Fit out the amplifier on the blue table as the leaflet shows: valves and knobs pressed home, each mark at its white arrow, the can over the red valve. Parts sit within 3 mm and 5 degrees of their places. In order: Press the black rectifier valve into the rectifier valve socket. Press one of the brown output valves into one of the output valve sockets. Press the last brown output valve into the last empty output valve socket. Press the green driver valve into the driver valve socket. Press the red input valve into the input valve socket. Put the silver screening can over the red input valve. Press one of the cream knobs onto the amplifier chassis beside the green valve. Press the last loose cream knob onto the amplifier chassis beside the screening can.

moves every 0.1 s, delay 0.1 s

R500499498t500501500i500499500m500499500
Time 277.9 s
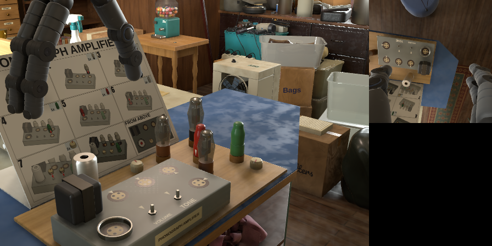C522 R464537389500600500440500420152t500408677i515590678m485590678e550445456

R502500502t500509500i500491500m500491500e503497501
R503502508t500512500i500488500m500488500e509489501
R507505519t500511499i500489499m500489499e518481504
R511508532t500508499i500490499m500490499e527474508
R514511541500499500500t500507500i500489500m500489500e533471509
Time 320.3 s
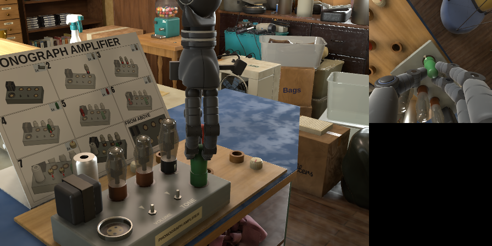C522 R503580431499599489512490401011t500483675i515519678m485513677e590456496

hold
R500498499
R500499499500500500500
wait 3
Rt500519491i500482493m500485493
Rt500506498i500495498m500496498
Rt500499500i500501500m500501500
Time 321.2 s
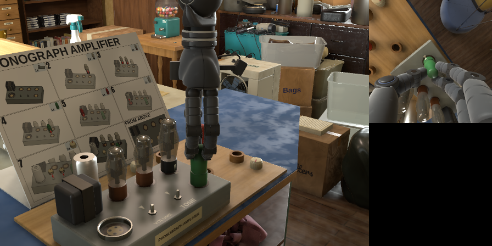C522 R503580431499599489512489401014t500481675i515521678m485514677e590456496

Rt500498500i500502500m500502500
Rt500497500i500503500m500503500
Rt500496500i500504500m500505500
Rt500493501i500505500m500511501
Rt500495501i500503500m500510501
Ri500501500m500506501
Ri500499500
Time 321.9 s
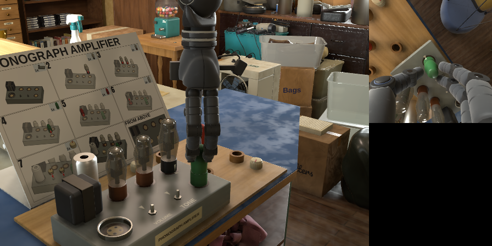C522 R503580431499599489512489401029t500474676i515526678m485525678e590456496

R500497498
R500491498500499500500
R500483500
R500475505501497500500
R500473511501491500500
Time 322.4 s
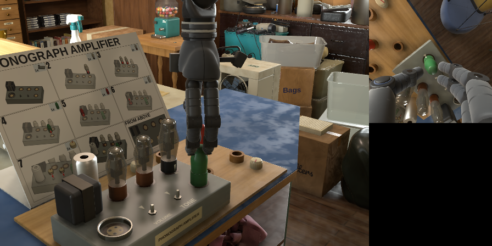C522 R503575432499599489514489401029t500474676i515525678m485526678e591454496

R500483519500481500500e509487497
R501495525500472499500e505490497
R501504529501468500500e502494497
R501507531502468500500e501496497
R502507531502468500500e500496497
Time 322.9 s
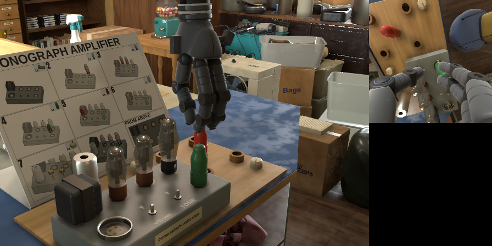C522 R503571445504599490555490417029t500474676i515525678m485526678e595448494

R503506531501467500500e501494497
R502506531501467501500
R502506531502468501500e501506504
R502507532502468501500e501511507
R502507532501468501500e502506505
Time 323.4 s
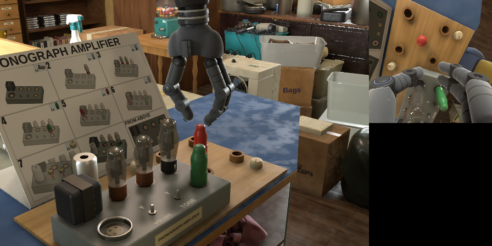C522 R505576465507600496595492469029t500474676i515525678m485526678e597447494

R501506529501470501500e502506505
R500504524502474501500e502514509
R501504516502481500500e501513508
R500502510501489500500
R500500503501495500500
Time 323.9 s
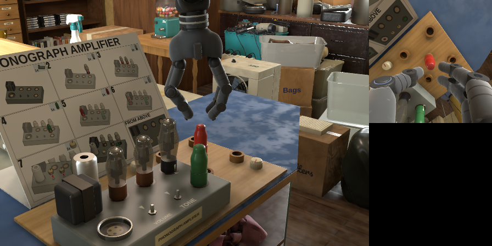C522 R506579477508600500599493510029t500474676i515525678m485526678e599451497

hold
hold
hold
R500503498
R500509497
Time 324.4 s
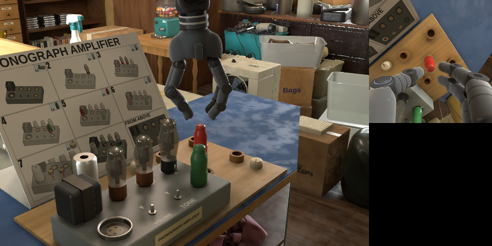C522 R506579477508600501599492512029t500474676i515525678m485526678e598451497

R500515497
R500518497
R501515498
R501510498
R500504498
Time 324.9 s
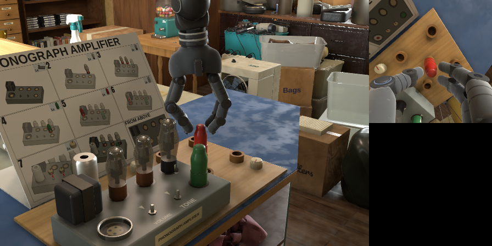C522 R506587477508600501599492512029t500474676i515525678m485526678e596455499

hold
hold
R500498499
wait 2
Rt500504501i500494500m500494500
Rt500504501
Rt500505500i500494500m500494500
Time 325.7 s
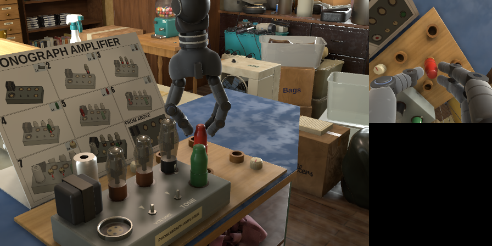C522 R506588477508600501599492512025t500476677i515523678m485523679e596456499

Rt500506500i500494500m500494500
Rt500506500i500494500m500494500
Rt500506500i500494500m500494500
Rt500506497i500495498m500495498
Rt500517492i500487494m500487494
Rt500528486i500479490m500479490
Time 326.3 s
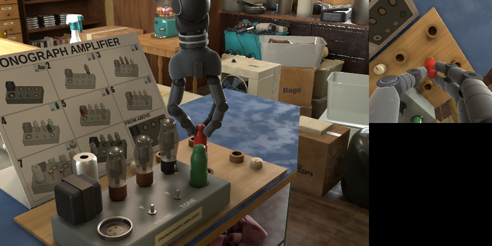C522 R506588477508600501599492512013t500481678i515517679m485517679e596456499

Rt500530484i500476489m500477489
R500495498t500528486i500478490m500479491
R500489498t500522489i500482492m500483493
R500478499t500521491i500483493m500484494e505489496
R500465500e508482494
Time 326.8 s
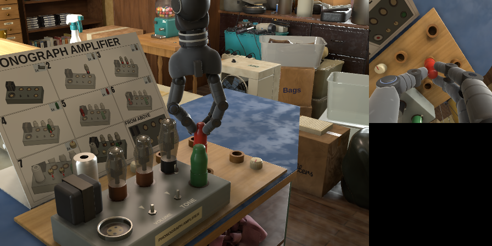C522 R506585476508600501599492512010t500483676i515516678m485515678e597453498

R500455499t500521490m500484493e510479492
R501450498e511477491
R500448496t500522489i500481492m500483493e509476489
R499446494t500525488i500479491m500481492e507475486
R495451485t500528485i500477489m500478490e501477484
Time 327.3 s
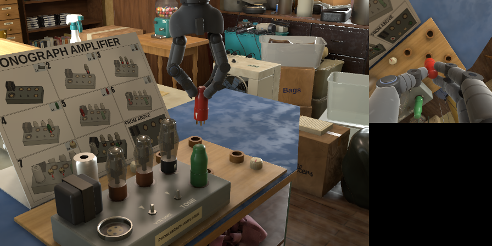C522 R506563476507600501599493512010t500483676i515516678m485515678e603442494

R490460473t500529485i500476489e491481482
R484474462e481487482
R481489455m500477490e474495483
R479497451t500527487i500477490m500479491e471499483
R479500450t500521490i500482492m500483493e470500483
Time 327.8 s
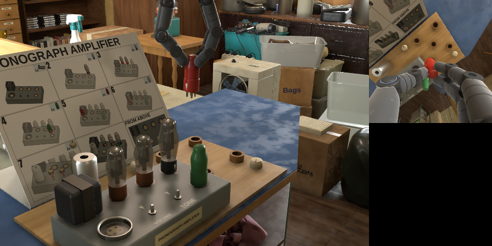C522 R499546461507600501599493511009t500484676i515516678m485515678e597433484

R480499450t500522490i500481492e470501483
R481499450e470502482
R481500450t500520490i500482492m500484493e471503481
R481502450e470504481
R481502450e470504479
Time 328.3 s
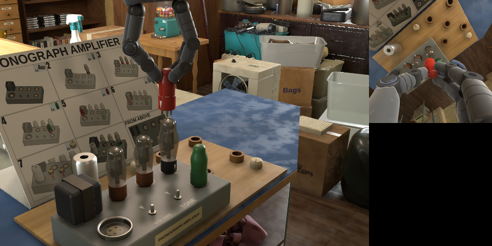C522 R486547433508600501599492511010t500483676i515516678m485515678e577432471

R480500450e470504477
R480499449e470504475
R480500449e470505474
R482507451e470508475
R482516455e470514477
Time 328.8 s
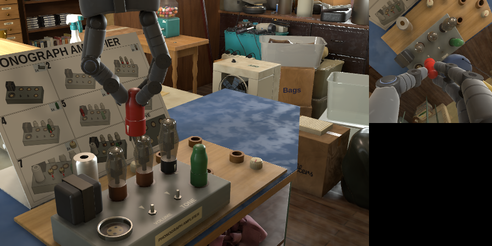C522 R475548406508600501599492512010t500483676i515516678m485515678e560434456

R485525466t500523489i500480491m500482492e472520485
R490534479t500526487i500478490m500480491e477523495
R496539490t500529485i500476489m500478490e482525503
R499541496e485527507
R500535498e489523507
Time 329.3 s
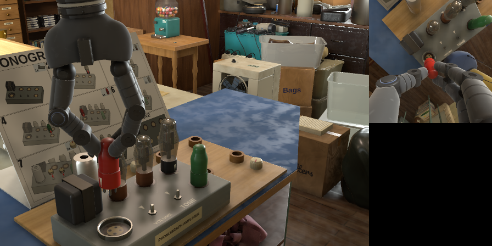C522 R469565393508600501599492511009t500484676i515516678m485515678e548445452

R501523498e493516505
R501511498e496509503
R501503498t500526487i500477490m500479491
Rt500521490i500481492m500483493
Rt500520491i500482492m500484493
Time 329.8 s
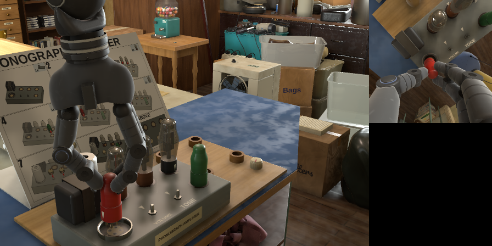C522 R469574393508600501599492512009t500484676i515516678m485515678e546449453

hold
R501500499499500499500
R501500500499500498500
R501501501499500498500
R501503499
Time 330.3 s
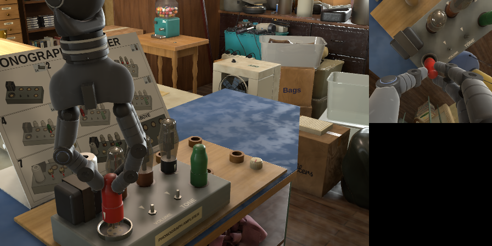C522 R469575394510600499599490512010t500483676i515516678m485515678e545450454

R501505499500500499500
R501505499
R500505499
R500505498
R501505498
